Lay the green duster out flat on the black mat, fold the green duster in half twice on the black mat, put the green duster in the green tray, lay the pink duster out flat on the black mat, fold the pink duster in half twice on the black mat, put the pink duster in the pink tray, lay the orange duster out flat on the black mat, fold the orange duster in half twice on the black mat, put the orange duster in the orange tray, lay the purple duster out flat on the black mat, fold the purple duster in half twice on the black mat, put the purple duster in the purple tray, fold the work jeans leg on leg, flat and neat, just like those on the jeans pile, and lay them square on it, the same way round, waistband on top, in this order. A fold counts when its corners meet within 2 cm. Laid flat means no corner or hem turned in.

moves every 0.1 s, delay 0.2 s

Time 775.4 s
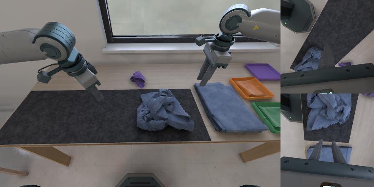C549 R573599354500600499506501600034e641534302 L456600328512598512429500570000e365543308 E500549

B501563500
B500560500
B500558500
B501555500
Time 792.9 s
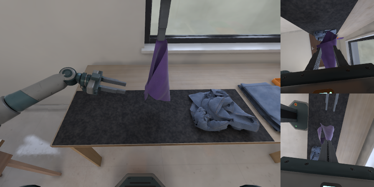C549 R519548358500600500498500600002e594500322 L480612356595531503497500600044e360592290 E500549

hold
hold
hold
hold
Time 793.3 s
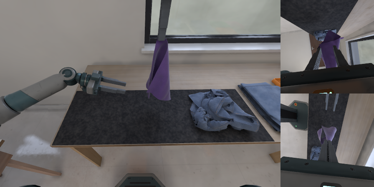C549 R519548358500600500498500600002e594500322 L480612356595531503497500600044e360592290 E500549

hold
hold
hold
hold
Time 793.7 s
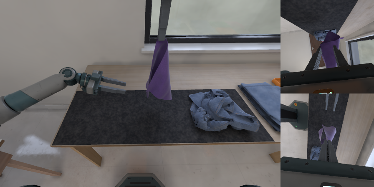C549 R519548358500600500498500600002e594500322 L480612356595531503497500600044e360592290 E500549

hold
hold
hold
hold
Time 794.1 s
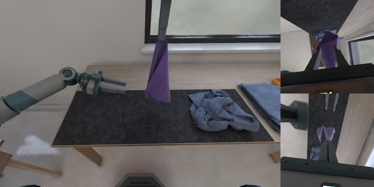C549 R519548358500600500498500600002e594500322 L480612356595531503497500600044e360592290 E500549

hold
hold
hold
hold
